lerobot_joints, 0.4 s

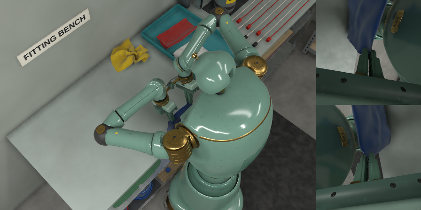R joints 106 29 -104 132 131 -77 29, 284 -55 940, -40 15 -90, 91 0 -41, 5. L joints 82 31 -80 133 137 -112 49, 283 77 940, -41 -8 -91, -91 0 41, 4. Torso joints 290. Base. Camera -160 648 2330, 34 -36 -87, -72 -69 1
{"right_j1.pos": 106.5, "right_j2.pos": 29.1, "right_j3.pos": -104.3, "right_j4.pos": 131.7, "right_j5.pos": 130.9, "right_j6.pos": -77.0, "right_j7.pos": 28.9, "right_grip.pos": 5, "left_j1.pos": 82.1, "left_j2.pos": 31.2, "left_j3.pos": -79.9, "left_j4.pos": 132.6, "left_j5.pos": 137.3, "left_j6.pos": -111.8, "left_j7.pos": 48.6, "left_grip.pos": 4, "t1.pos": 289.9, "forward.pos": 0.0, "left.pos": 0.0, "turn_left.pos": 0.0}

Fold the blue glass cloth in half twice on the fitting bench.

{"right_j1.pos": 103.4, "right_j2.pos": 29.4, "right_j3.pos": -105.2, "right_j4.pos": 125.9, "right_j5.pos": 130.8, "right_j6.pos": -78.8, "right_j7.pos": 23.7, "right_grip.pos": 5, "left_j1.pos": 79.8, "left_j2.pos": 31.4, "left_j3.pos": -80.1, "left_j4.pos": 126.2, "left_j5.pos": 136.5, "left_j6.pos": -113.3, "left_j7.pos": 42.6, "left_grip.pos": 5, "t1.pos": 289.9, "forward.pos": -0.2, "left.pos": 0.0, "turn_left.pos": 0.0}
